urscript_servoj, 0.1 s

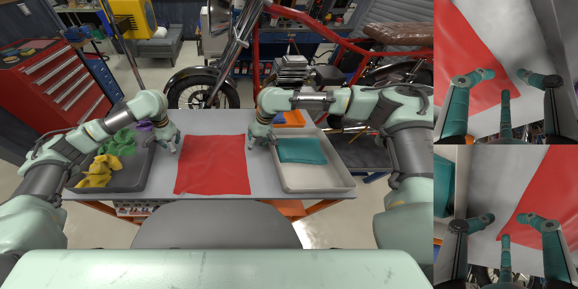R joints 91 36 -106 101 111 -86 8, 510 -172 973, 4 2 -100, 13 99 2, 44, tips 0 -30 147, 26 15 146, -26 15 147. L joints 63 39 -65 105 114 -125 11, 493 201 974, 4 -1 -100, 4 100 -1, 44, tips 0 30 147, 26 -15 146, -26 -15 146. Torso joints 461. Base. Head 0 52. Camera 102 0 1489, 61 0 -79, 0 -100 0
servoj([1.5937, 0.6235, -1.8501, 1.7541, 1.9428, -1.5095, 0.1416]) # right
rq_move(176) # right
set_thumb([0.000, -0.030, 0.147]) # right
set_index([0.026, 0.015, 0.146]) # right
set_middle([-0.026, 0.015, 0.147]) # right
servoj([1.1079, 0.6795, -1.1326, 1.8383, 1.9886, -2.1867, 0.1999]) # left
rq_move(176) # left
set_thumb([0.000, 0.030, 0.147]) # left
set_index([0.026, -0.015, 0.146]) # left
set_middle([-0.026, -0.015, 0.146]) # left
set_torso([0.461])
set_base([0.000, 0.000, 0.0000])
set_head([0.0000, 0.9067])

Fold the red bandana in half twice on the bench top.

servoj([1.5659, 0.5660, -1.8158, 1.6291, 1.9672, -1.5512, -0.1095]) # right
set_middle([-0.026, 0.016, 0.146]) # right
servoj([1.0950, 0.6025, -1.0764, 1.7091, 1.9604, -2.2402, -0.0098]) # left
rq_move(177) # left
set_thumb([0.000, 0.031, 0.146]) # left
set_head([-0.0010, 0.9068])
